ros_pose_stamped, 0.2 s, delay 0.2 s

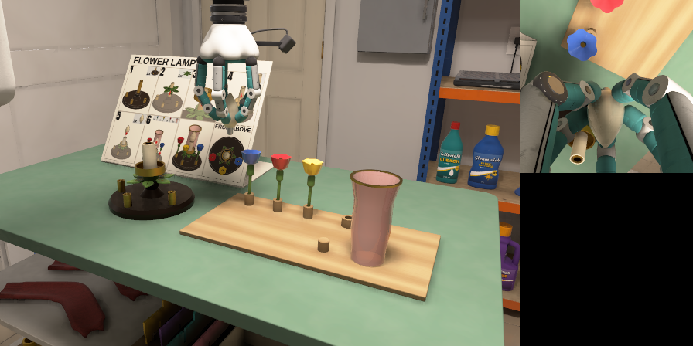R 648 -8 195, 0 0 -100, -86 51 0, 27, tips 0 -22 146, 20 -6 147, 12 17 147, -13 18 147, -21 -7 146. Base. Camera -17 -339 338, 87 36 -33, 38 -92 1
pose: {position: {x: 0.6477, y: -0.0076, z: 0.1953}, orientation: {x: -0.497, y: 0.868, z: -0.002, w: 0.001}}
gripper: {position: 0.0268}
thumb: {thumb_x: 0.0000, thumb_y: -0.0215, thumb_z: 0.1464}
index: {index_x: 0.0200, index_y: -0.0060, index_z: 0.1466}
middle: {middle_x: 0.0123, middle_y: 0.0167, middle_z: 0.1469}
ring: {ring_x: -0.0130, ring_y: 0.0176, ring_z: 0.1465}
little: {little_x: -0.0206, little_y: -0.0070, little_z: 0.1460}
base: {forward: 0.0000, left: 0.0000, turn_left: 0.000}

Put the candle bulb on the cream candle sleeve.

pose: {position: {x: 0.6360, y: 0.0775, z: 0.2002}, orientation: {x: -0.619, y: 0.786, z: -0.001, w: 0.000}}
gripper: {position: 0.0118}
thumb: {thumb_x: 0.0000, thumb_y: -0.0060, thumb_z: 0.1381}
index: {index_x: -0.0017, index_y: 0.0003, index_z: 0.1340}
middle: {middle_x: -0.0010, middle_y: -0.0023, middle_z: 0.1335}
ring: {ring_x: 0.0002, ring_y: -0.0004, ring_z: 0.1341}
little: {little_x: -0.0009, little_y: -0.0003, little_z: 0.1341}
